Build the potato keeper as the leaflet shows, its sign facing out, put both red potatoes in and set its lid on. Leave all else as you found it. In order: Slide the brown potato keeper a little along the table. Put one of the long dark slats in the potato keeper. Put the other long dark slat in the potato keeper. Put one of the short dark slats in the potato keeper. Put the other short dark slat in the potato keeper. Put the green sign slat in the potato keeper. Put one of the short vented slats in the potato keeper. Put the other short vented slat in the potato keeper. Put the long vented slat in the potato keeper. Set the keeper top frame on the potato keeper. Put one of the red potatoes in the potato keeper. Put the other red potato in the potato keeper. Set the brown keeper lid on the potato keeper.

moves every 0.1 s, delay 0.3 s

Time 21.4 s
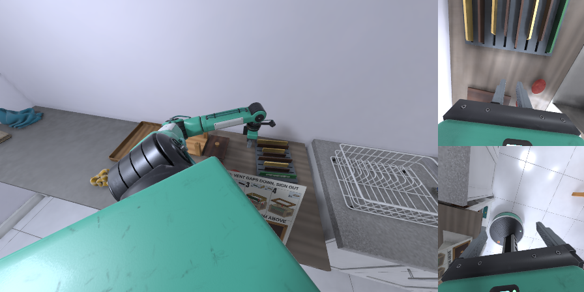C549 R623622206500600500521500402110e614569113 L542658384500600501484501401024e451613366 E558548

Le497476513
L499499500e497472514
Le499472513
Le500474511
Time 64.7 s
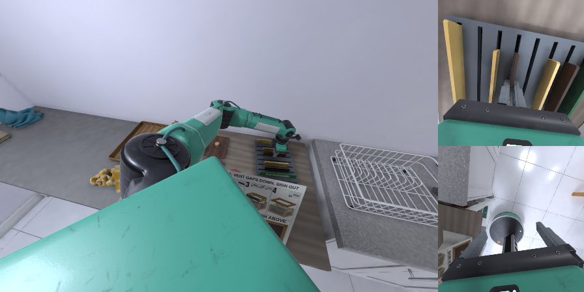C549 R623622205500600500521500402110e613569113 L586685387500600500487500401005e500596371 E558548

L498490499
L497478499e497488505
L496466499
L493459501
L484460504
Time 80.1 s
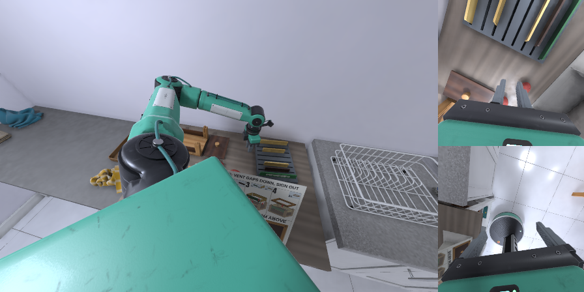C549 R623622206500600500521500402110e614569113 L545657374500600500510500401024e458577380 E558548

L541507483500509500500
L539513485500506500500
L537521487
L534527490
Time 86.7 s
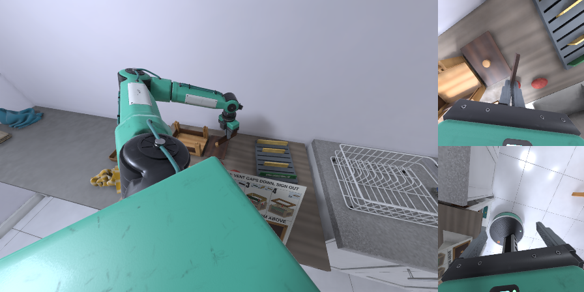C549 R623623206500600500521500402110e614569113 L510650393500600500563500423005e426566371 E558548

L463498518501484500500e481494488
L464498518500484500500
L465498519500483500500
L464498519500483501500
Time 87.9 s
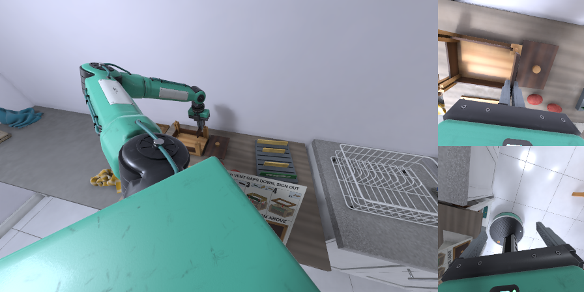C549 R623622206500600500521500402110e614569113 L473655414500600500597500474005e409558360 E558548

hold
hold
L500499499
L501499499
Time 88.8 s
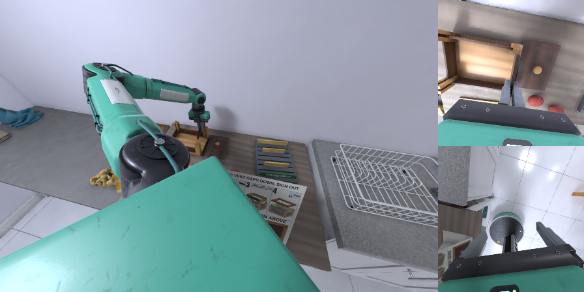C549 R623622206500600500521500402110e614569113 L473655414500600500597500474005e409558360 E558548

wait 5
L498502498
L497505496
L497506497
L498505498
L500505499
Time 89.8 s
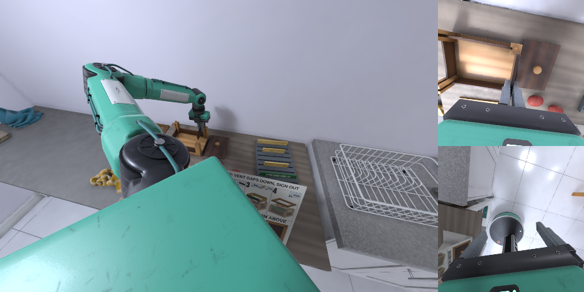C549 R623622206500600500521500402110e614569113 L473656414500600500597500474005e409558361 E558548

L500504499
hold
hold
hold
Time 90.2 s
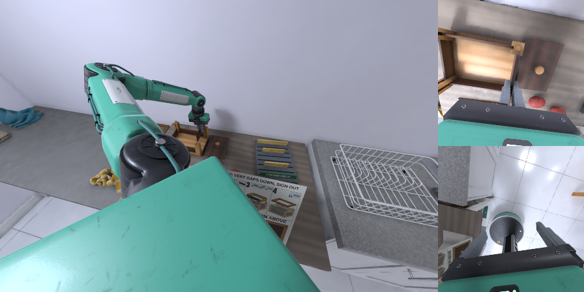C549 R623622206500600500521500402110e614569113 L473659413500600500597500474005e410558361 E558548

hold
hold
L499498499
hold
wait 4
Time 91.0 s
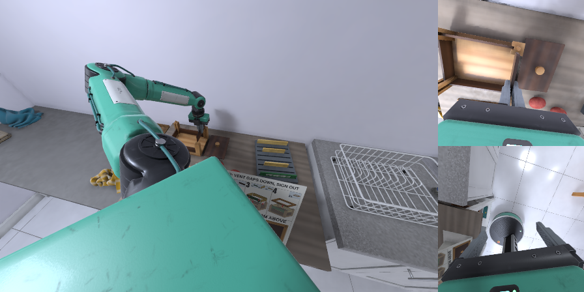C549 R623622206500600500521500402110e614569113 L472659413500600500597500474005e410558361 E558548

hold
hold
hold
L500500499500499500500
L501501499
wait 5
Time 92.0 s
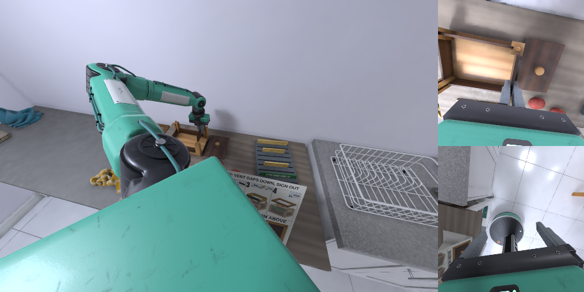C549 R623622206500600500521500402110e614569113 L473660413500600500597500475005e410559361 E558548

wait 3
L500499498499500499500
L500499497
hold
hold
L500499499
hold
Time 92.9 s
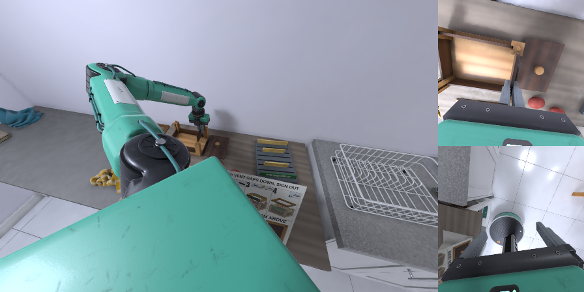C549 R623622206500600500521500402110e614569113 L473660413501600499597499475005e410558361 E558548

hold
hold
hold
hold
hold
L499499499
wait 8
L499499499
hold
L500501499
L500502499
L500502499
L500502499
L499502499
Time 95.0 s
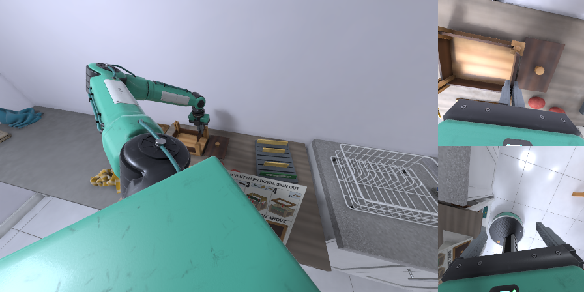C549 R623622206500600500521500402110e614569113 L473661413501600499597499475005e410559362 E558548

L499502499
hold
hold
hold
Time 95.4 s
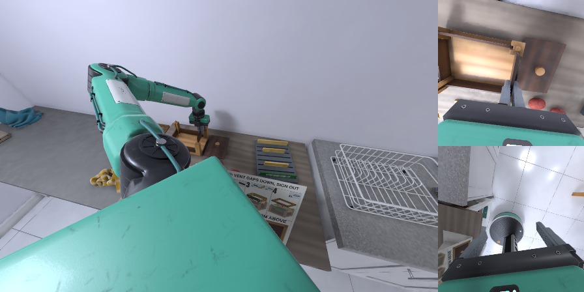C549 R623622206500600500521500402110e614569113 L473662413501600499597499475005e411559362 E558548

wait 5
L500503499501500500500
L500507499
L500512500501501501500
L499514500
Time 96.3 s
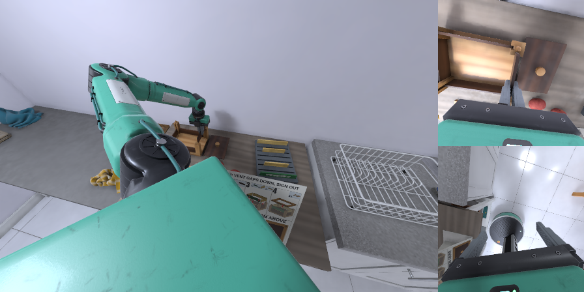C549 R623622206500600500521500402110e614569113 L473663413501600500597499475005e411559362 E558548

L499516500501500500500
L499516499
L499516499
L499516499
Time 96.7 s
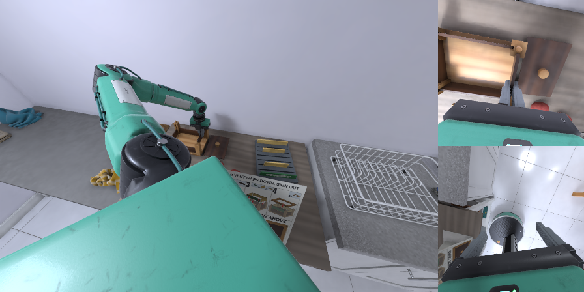C549 R623622206500600500521500402110e614569113 L473668413500600500597500474005e413560364 E558548

L500516499
L500516499500500500500
L500514499
L499512500
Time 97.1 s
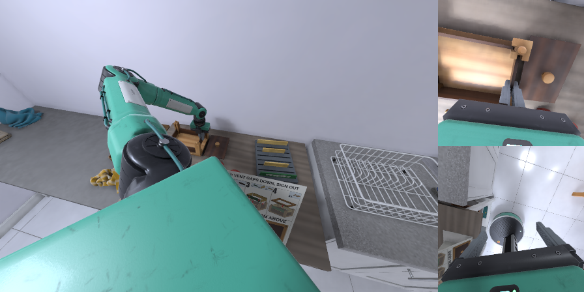C549 R623622206500600500521500402110e614569113 L473677413500600501597500474005e417563366 E558548

L499509499
L499506499
hold
hold
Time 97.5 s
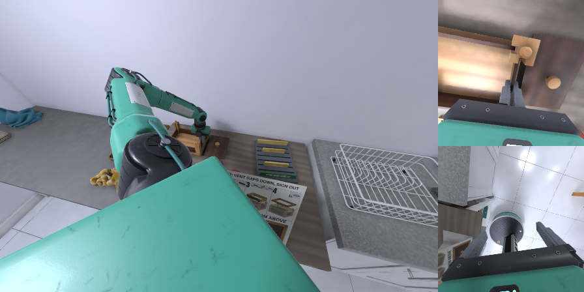C549 R623622206500600500521500402110e614569113 L473683413500600500597500474005e420565368 E558548

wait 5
L499500499500500500519
hold
hold
hold
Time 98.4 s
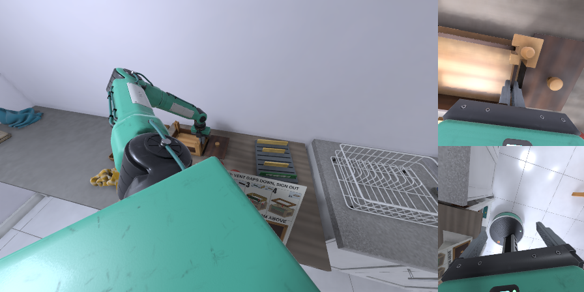C549 R623622206500600500521500402110e614569113 L472683413500600500597500474005e420565368 E558548

hold
L500498499
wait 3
L500489499
L500477500
L499465500
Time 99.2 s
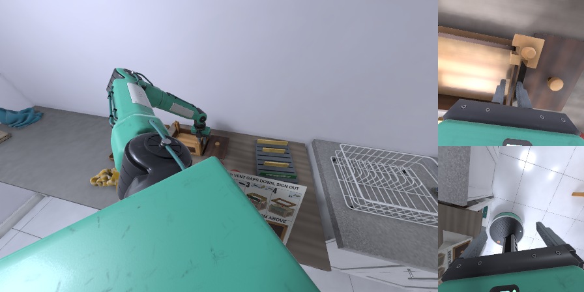C549 R623622206500600500521500402110e614569113 L472683413500600500597500474024e420565368 E558548

L499457499
L499455498
L502458496500501500500
L514470490500506500500
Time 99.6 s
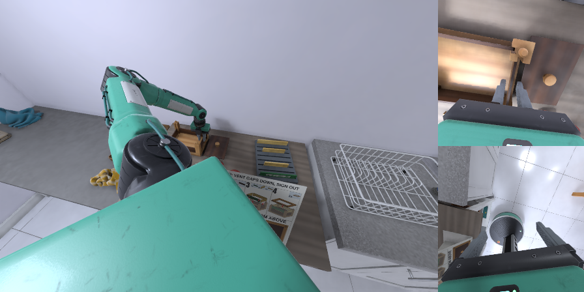C549 R623622206500600500521500402110e614569113 L472673413500600500597500474024e414560364 E558548

L526483484500511500500
L535493479500515500500
L538499477500516500500
L539501475500517500500
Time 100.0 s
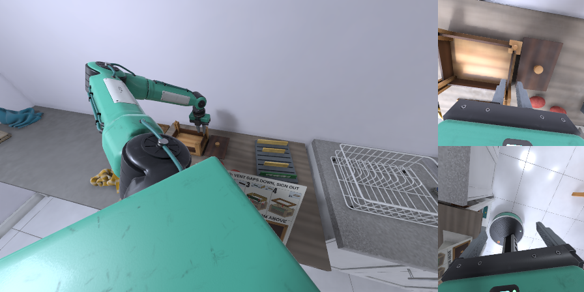C549 R623622206500600500521500402110e614569113 L475658412500600501596500471024e410558362 E558548

L538499474500517500500
L538498474500517500500
L538498474500517500500
L540499474500517500500
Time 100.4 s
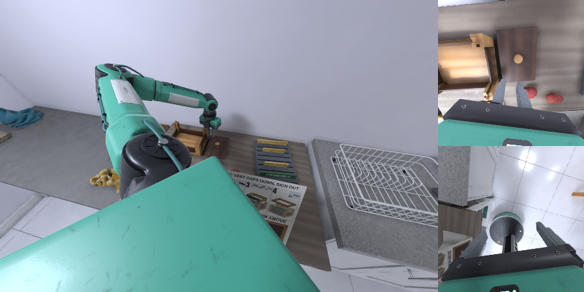C549 R623622206500600500521500402110e614569113 L493657401500600501584500446024e417561366 E558548

L540499474500517500500
L539500474499517500500e529511514
L538500475500516500500
L538500475500516500500
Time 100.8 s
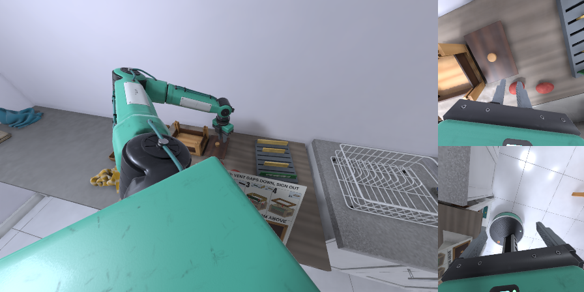C549 R623622206500600500521500402110e614569113 L510657390500600501568500427024e427567372 E558548

L538500474500517500500
L540499475500517500500e538510511
L540499475500517500500
L539499476500517500500
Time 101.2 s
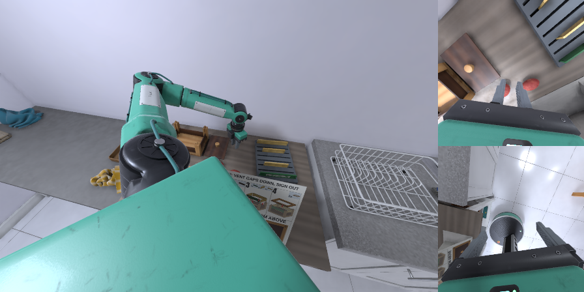C549 R623623206500600500521500402110e614569113 L524657381500600500551500414024e437571376 E558548

L538499476500517500500
L538499476500517499500
L538499476500517499500
L539500477500516500500
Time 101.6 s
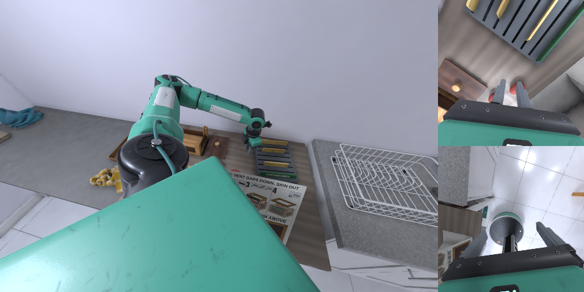C549 R623622206500600500521500402110e614569113 L542657370500600500527500404024e453575380 E558548

L538503478500515500500e545507498
L537509480500512500500
L535515483500508499500
L533523485500504499500
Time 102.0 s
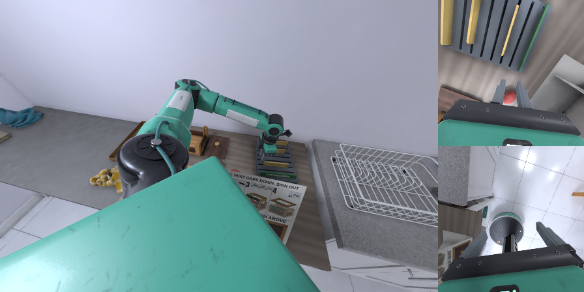C549 R623622206500600500521500402110e614569113 L559657360500600500502500400024e471579380 E558548

L531527488
L523529493
L513527497
L506522499
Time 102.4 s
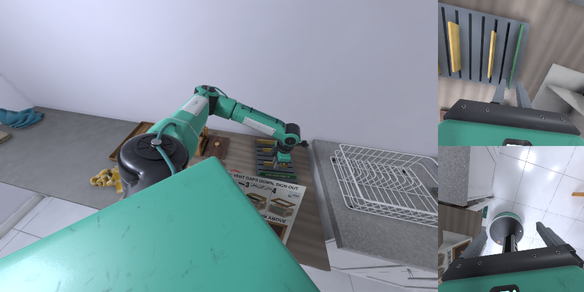C549 R623623205500600500521500402110e613569113 L576666352500600500489500401024e491587376 E558548

L501516500e508506496
L499508500
hold
hold
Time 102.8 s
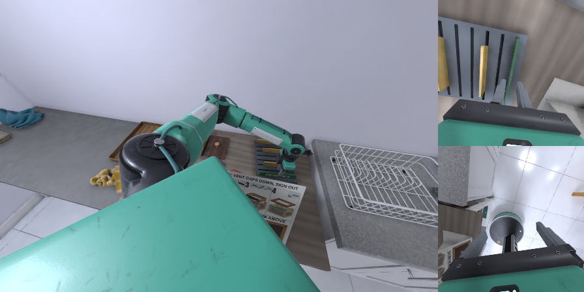C549 R623623205500600500521500402110e613569113 L582677351500600500489500401024e496592374 E558548

L499499500
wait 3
L498500500
hold
hold
L499499500
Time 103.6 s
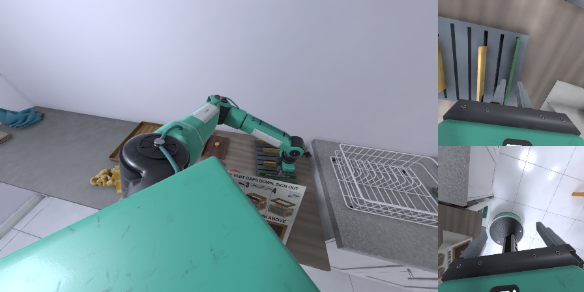C549 R623623205500600500521500402110e613569113 L582678351501600500489500401024e497592374 E558548

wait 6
L499507500
L498514501500501501500
L497518501
L497516501
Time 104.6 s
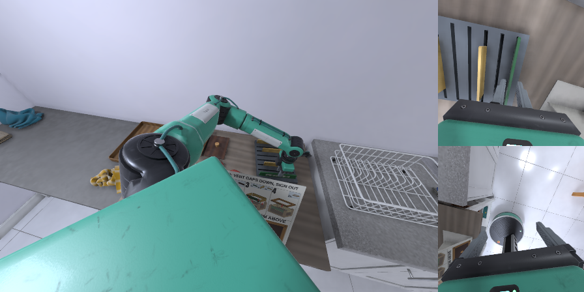C549 R623623205500600500521500402110e613569113 L582679351501600500489500401024e497592373 E558548

L498509500
hold
hold
hold
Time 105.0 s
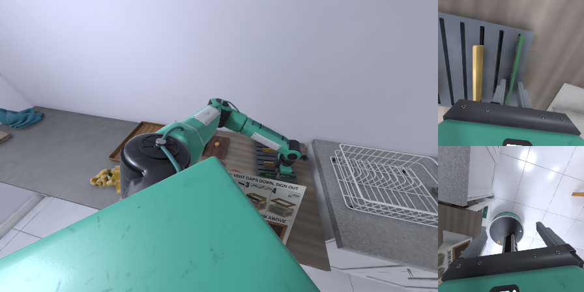C549 R623623205500600500521500402110e613569113 L581686352499600500488500401024e497595372 E558548

L499500500500500500476
hold
hold
hold
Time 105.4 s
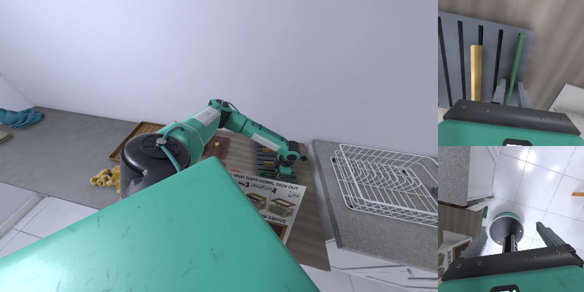C549 R623623205500600500521500402110e613569113 L581686352499600500488500401013e497595372 E558548

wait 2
L499489500
L498478500
L496466501
L493459501e491480509
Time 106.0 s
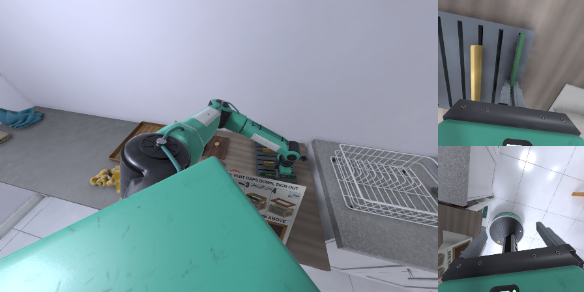C549 R623623205500600500521500402110e613569113 L581686351499600500488500401005e497595372 E558548

L484459502
L474463504
L468467507
L465469509
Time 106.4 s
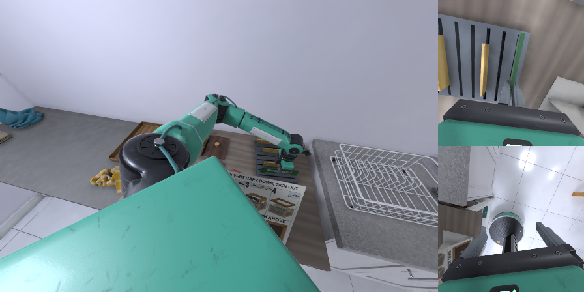C549 R623622205500600500521500402110e613569113 L579671352500600500488500401005e492587376 E558548

L465472511
L464476512
L462482512
L459487513500501500500e460486501
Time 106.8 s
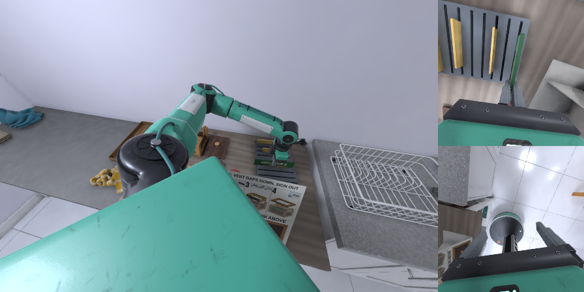C549 R623622205500600500521500402110e613569113 L566657355500600500488500401005e476580380 E558548

L458493515500502500500
L457498516
L456500517500501500500
L455499517500502500500
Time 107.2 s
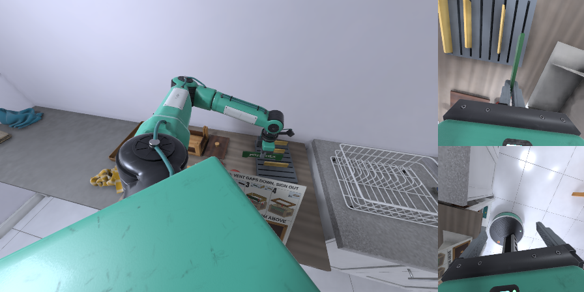C549 R623622205500600500521500402110e613569113 L549649361500600500487500401005e458573381 E558548

L454499516
L455499515500501501500
L456499515500502501500
L456499515
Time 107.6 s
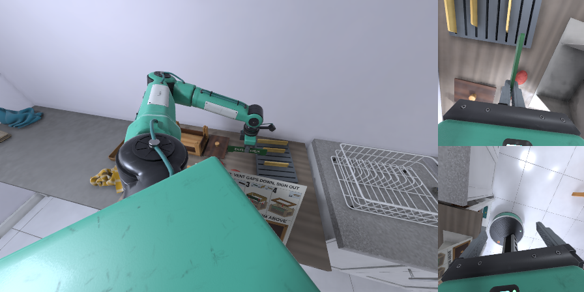C549 R623622205500600500521500402110e614569113 L531649369500600500484500401005e438569376 E558548

L456499515500501500500
L456498515500501500500
L456500516500501500500
L455501517501502500500
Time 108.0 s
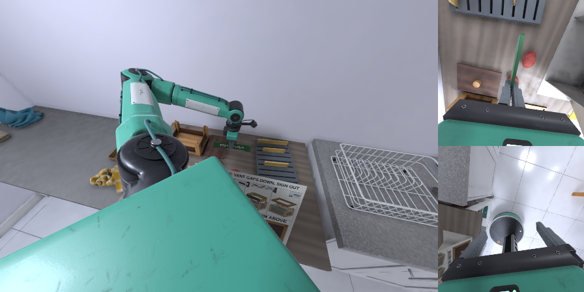C549 R623622206500600500521500402110e614569113 L512649376500600500482500402005e422564369 E558548

L456500517
L456499516500501500500
L456498516500501500500
L456498516500502500500e478492479
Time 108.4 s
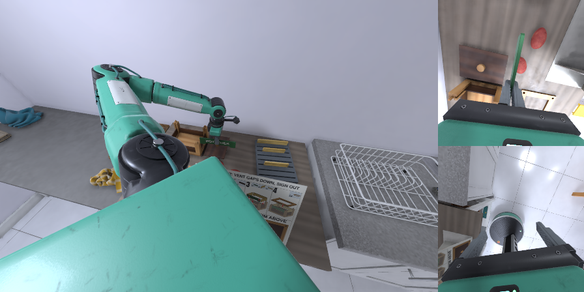C549 R623622206500600500521500402110e614569113 L495650382500600500480500402005e411559363 E558548

L456498516
L456499516501501501500
L456499515501502501500
L457498515
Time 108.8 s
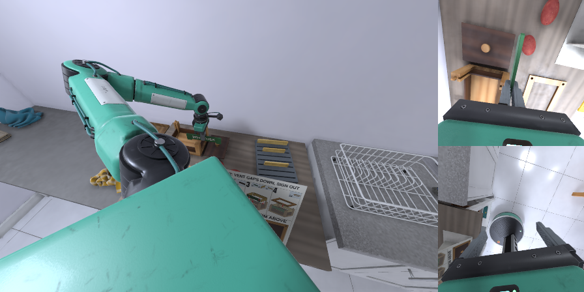C549 R623622206500600500521500402110e614569113 L476649390500600500478500402005e401554353 E558548

L457498516500501500500e487496484
L458499516500501500500
L465503513500501500500
L474508508
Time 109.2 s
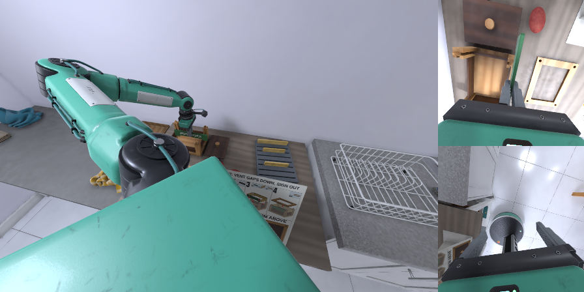C549 R623622206500600500521500402110e614569113 L456649398500600501476501403005e393550343 E558548

L486511503
L496513499
L500508499
hold
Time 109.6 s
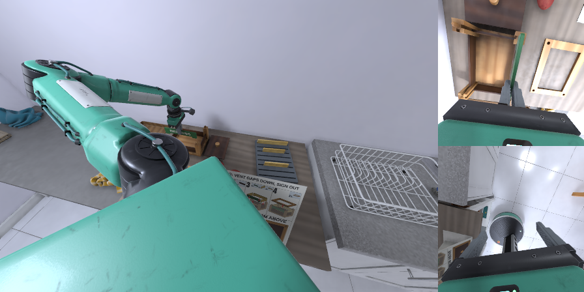C549 R623622206500600500521500402110e615569113 L443652403500600500475500403005e391550341 E558548

hold
hold
L500498498500501500500
hold
